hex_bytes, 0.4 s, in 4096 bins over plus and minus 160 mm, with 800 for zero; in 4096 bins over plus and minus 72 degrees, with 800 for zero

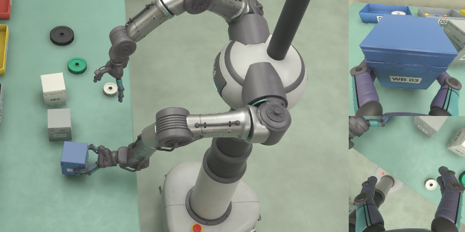R -39 1236 915, -18 97 -19, -73 0 69, 82, tips 0 -47 96, 8 46 97, -8 46 97. L -108 1365 754, -95 31 3, 3 0 100, 60, tips 0 36 96, 8 -36 97, -8 -36 97. Camera 1415, 10 82 56, 99 -12 0

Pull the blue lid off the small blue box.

89474C99080080080003280080080080080080080080080078DAE361053D7FF8EA74E80080E80D8007F38008007F3800
